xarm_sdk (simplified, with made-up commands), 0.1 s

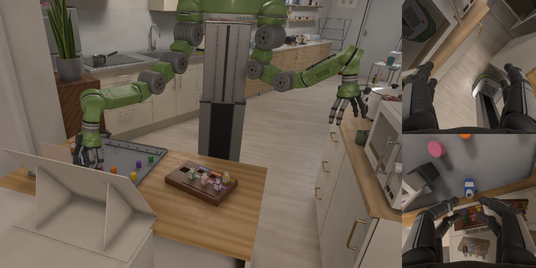R 640 -525 94, 22 -13 -97, 53 85 0, 36, tips 19 -26 147, 18 26 147, -18 26 147, -18 -25 146. L 391 509 254, 15 15 -98, 46 -89 -6, 126, tips 18 74 147, 18 -74 147, -18 -74 147, -18 74 147. Base. Camera 1491 -75 672, -90 -3 -43, -5 100 4
right.set_servo_cartesian([640.5, -524.8, 94.4, 179.8, 14.9, 148.0])
right.set_gripper_position(242)
right.move_thumb(18.6, -25.8, 146.9)
right.move_index(18.4, 26.1, 146.6)
right.move_middle(-18.4, 25.7, 146.6)
right.move_ring(-18.4, -25.5, 146.4)
left.set_servo_cartesian([390.8, 508.8, 253.6, -176.3, -11.4, 26.6])
left.set_gripper_position(850)
left.move_thumb(18.4, 74.0, 146.6)
left.move_index(18.4, -74.1, 146.5)
left.move_middle(-18.4, -74.1, 146.5)
left.move_ring(-18.4, 74.1, 146.5)
base.move(0.0, 0.0, 0.0)

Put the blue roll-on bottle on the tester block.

right.set_servo_cartesian([639.5, -521.9, 81.6, 180.4, 15.2, 147.7])
right.set_gripper_position(243)
right.move_thumb(18.6, -25.6, 146.4)
right.move_index(18.4, 26.5, 146.5)
right.move_middle(-18.4, 25.1, 146.1)
right.move_ring(-18.4, -25.0, 146.0)
left.set_servo_cartesian([390.7, 508.8, 253.5, -176.3, -11.4, 26.6])
base.move(-0.1, 0.0, 0.0)
